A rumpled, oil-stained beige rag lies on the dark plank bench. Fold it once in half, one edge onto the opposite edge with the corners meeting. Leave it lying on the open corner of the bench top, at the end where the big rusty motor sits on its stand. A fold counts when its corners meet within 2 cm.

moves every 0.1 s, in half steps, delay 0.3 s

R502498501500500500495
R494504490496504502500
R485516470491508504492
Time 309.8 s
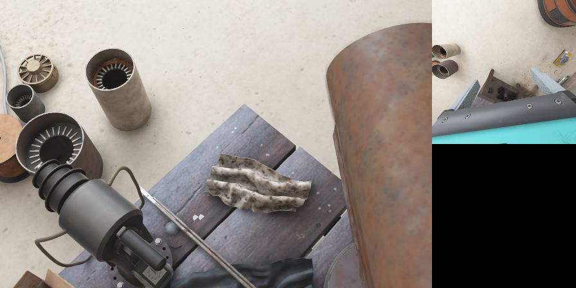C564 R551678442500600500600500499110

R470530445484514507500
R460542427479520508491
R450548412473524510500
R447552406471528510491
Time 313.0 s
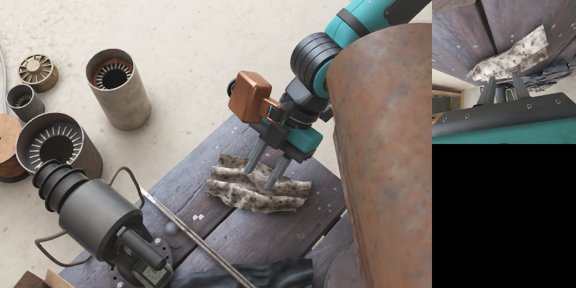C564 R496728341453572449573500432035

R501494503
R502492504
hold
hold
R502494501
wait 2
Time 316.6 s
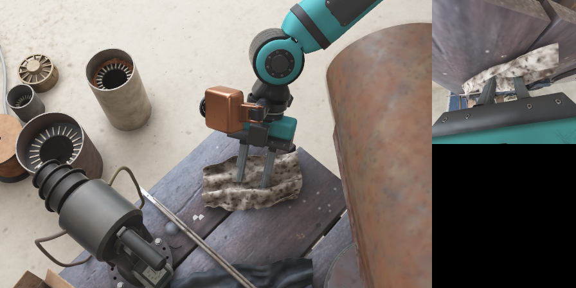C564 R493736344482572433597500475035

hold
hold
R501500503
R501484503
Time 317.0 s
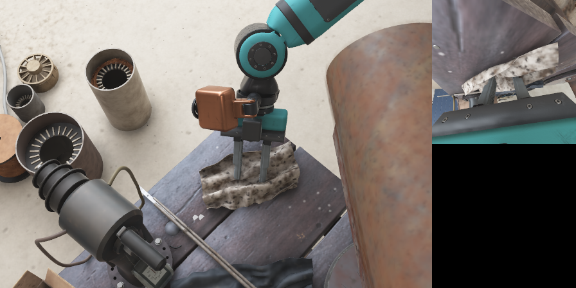C564 R493736345489571431599500484035

R501462503
R496450500500508500497
R490456497499522502500
R484474493499534502496
R479486492501540503500
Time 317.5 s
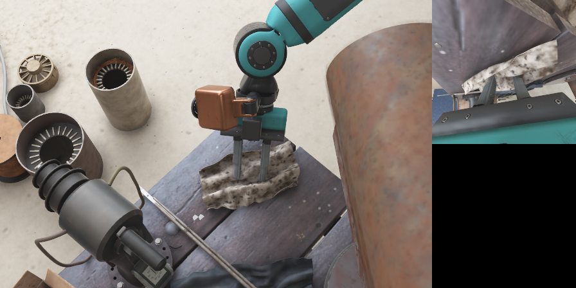C564 R493733345489572431599500484033

R477492491501544503496
R477496491501544503500
R477494491500546504496
R476494493500546504500
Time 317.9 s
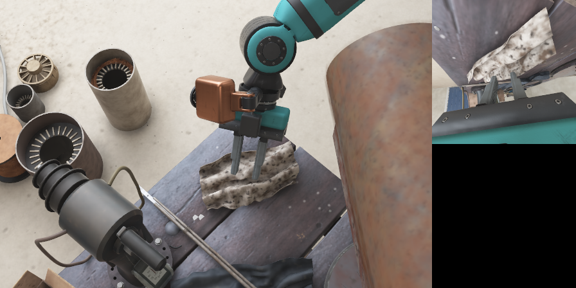C564 R490729344476571434594500466024

R476494493500546504496
R478494494500544504500
R479494492500544504496
R480494495501544503500
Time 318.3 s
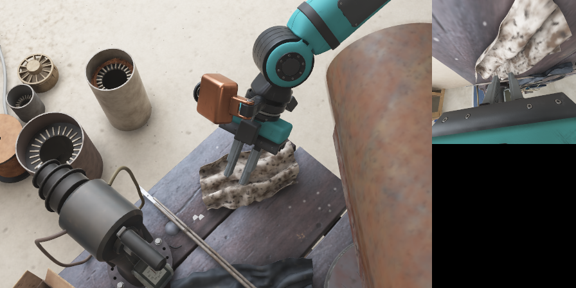C564 R485729342458571443582502442016

R480494495501544503497
R480494495501544503500
R480492495500542504500
R481494496500540504500
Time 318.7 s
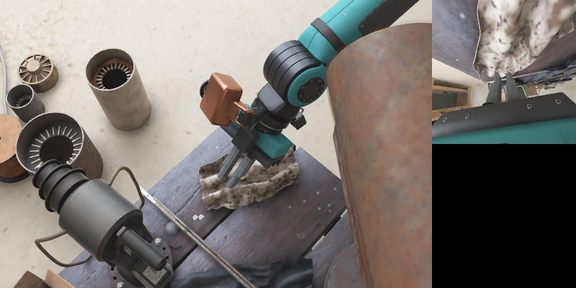C564 R481729341444570456564503423008

R486494496500534504500
R489494498499528502500
R492502502499520502503
R496518502499512502503
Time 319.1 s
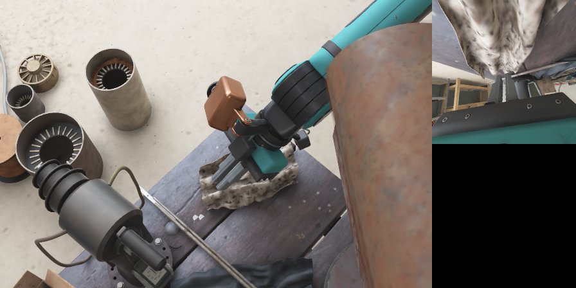C564 R478728340434569470544504410008

R499532502502504501496
R502538501
R502532501500500500500
hold
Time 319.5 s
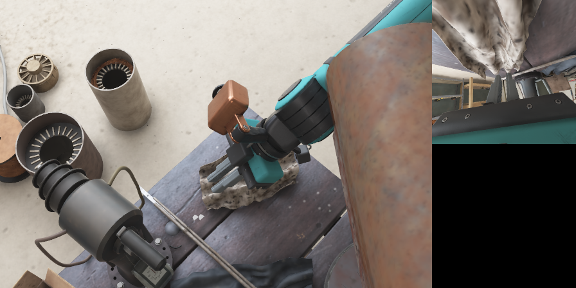C564 R476730340431568478534504406003

R502506501
hold
hold
hold
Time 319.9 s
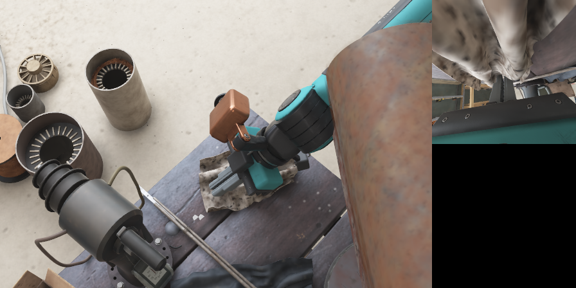C564 R476735339430568478534504406003

hold
R501500505500500500519
R498500515
R493498524500500500537
R493500528
R491500527500500500518
R492500530
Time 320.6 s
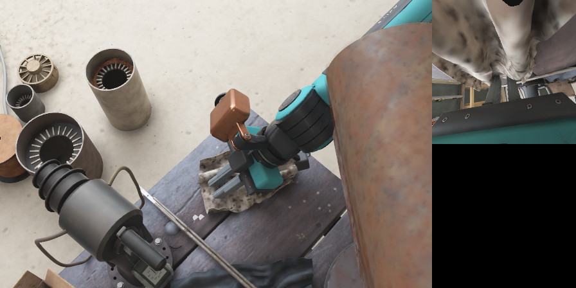C564 R476735341430568478533504406033

R491500527500500500518
R492498530
R493498528501500498518
R493498528
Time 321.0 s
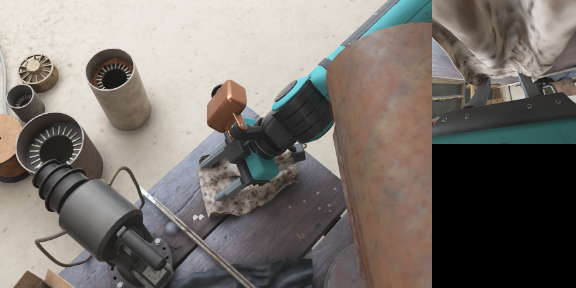C564 R475735345430568477534503406069

R494500522
hold
hold
hold
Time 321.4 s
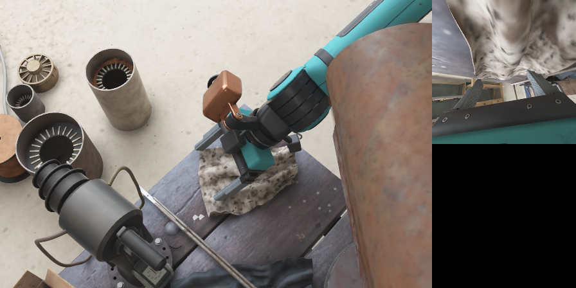C564 R473735349430568477534503406095

hold
R501476503
R500458500502500501490
R502452480497498501490
R507464457493494500490
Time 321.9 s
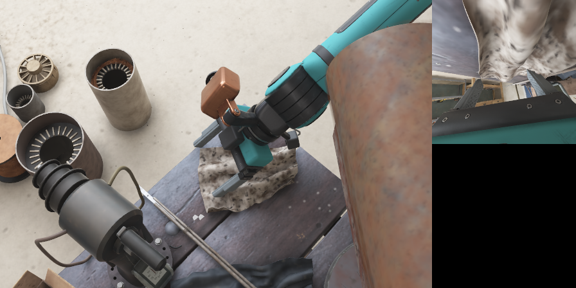C564 R473735350431568477534503406095

R508484444491492499460
R508494447491492499460
R506496466493494500460
R505498484496498500472
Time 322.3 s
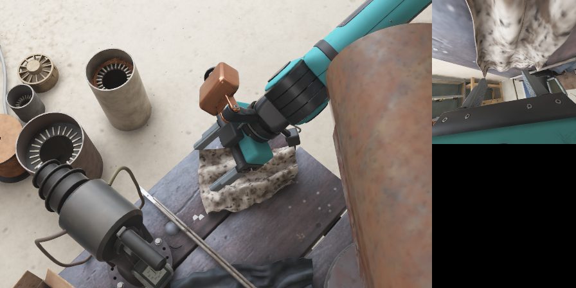C564 R473729346431568475535501406065

R502506497
R502520501
R502532501
R502532501
